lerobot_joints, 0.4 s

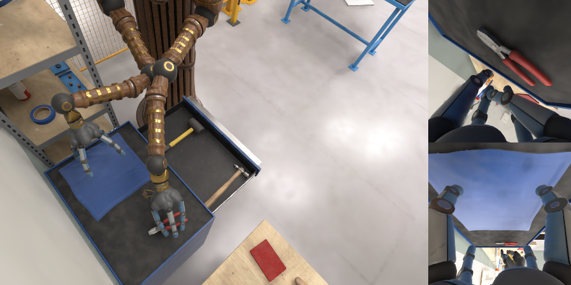R joints -39 75 72 93 -49 -107 -131, 824 -187 1061, 31 30 -91, -5 95 30, 195, tips 0 -110 179, 110 0 179, 0 109 179, -109 0 179. L joints -26 92 118 37 -138 -28 31, 1109 172 1019, 70 28 -65, -61 -25 -76, 0, tips 0 -27 161, 32 -5 189, -1 -35 190, -32 -4 189. Torso joints 329. Camera 1326 240 2147, -49 7 -87, -3 99 10
{"right_j1.pos": -39.3, "right_j2.pos": 75.3, "right_j3.pos": 72.5, "right_j4.pos": 93.4, "right_j5.pos": -49.0, "right_j6.pos": -107.4, "right_j7.pos": -131.3, "right_grip.pos": 100, "right_thumb_x.pos": 0.0, "right_thumb_y.pos": -109.8, "right_thumb_z.pos": 178.6, "right_index_x.pos": 109.7, "right_index_y.pos": -0.1, "right_index_z.pos": 178.9, "right_middle_x.pos": 0.0, "right_middle_y.pos": 109.4, "right_middle_z.pos": 179.0, "right_ring_x.pos": -109.4, "right_ring_y.pos": 0.0, "right_ring_z.pos": 179.0, "left_j1.pos": -25.8, "left_j2.pos": 91.7, "left_j3.pos": 118.2, "left_j4.pos": 36.7, "left_j5.pos": -137.7, "left_j6.pos": -28.5, "left_j7.pos": 30.7, "left_grip.pos": 0, "left_thumb_x.pos": 0.0, "left_thumb_y.pos": -26.6, "left_thumb_z.pos": 160.9, "left_index_x.pos": 32.2, "left_index_y.pos": -5.2, "left_index_z.pos": 189.3, "left_middle_x.pos": -0.9, "left_middle_y.pos": -35.1, "left_middle_z.pos": 190.1, "left_ring_x.pos": -32.2, "left_ring_y.pos": -3.8, "left_ring_z.pos": 189.3, "t1.pos": 328.5}

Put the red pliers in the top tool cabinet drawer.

{"right_j1.pos": -39.3, "right_j2.pos": 75.1, "right_j3.pos": 72.3, "right_j4.pos": 93.4, "right_j5.pos": -48.7, "right_j6.pos": -107.4, "right_j7.pos": -131.1, "right_grip.pos": 100, "right_thumb_x.pos": 0.0, "right_thumb_y.pos": -109.9, "right_thumb_z.pos": 178.5, "right_index_x.pos": 109.4, "right_index_y.pos": 0.0, "right_index_z.pos": 179.0, "right_middle_x.pos": 0.0, "right_middle_y.pos": 109.4, "right_middle_z.pos": 179.0, "right_ring_x.pos": -109.4, "right_ring_y.pos": 0.0, "right_ring_z.pos": 179.0, "left_j1.pos": -24.2, "left_j2.pos": 92.9, "left_j3.pos": 126.0, "left_j4.pos": 35.9, "left_j5.pos": -149.8, "left_j6.pos": -26.9, "left_j7.pos": 36.1, "left_grip.pos": 0, "left_thumb_x.pos": 0.0, "left_thumb_y.pos": -31.1, "left_thumb_z.pos": 156.7, "left_index_x.pos": 31.8, "left_index_y.pos": -5.1, "left_index_z.pos": 189.2, "left_middle_x.pos": -0.9, "left_middle_y.pos": -32.5, "left_middle_z.pos": 189.8, "left_ring_x.pos": -31.8, "left_ring_y.pos": -3.7, "left_ring_z.pos": 189.2, "t1.pos": 328.9}
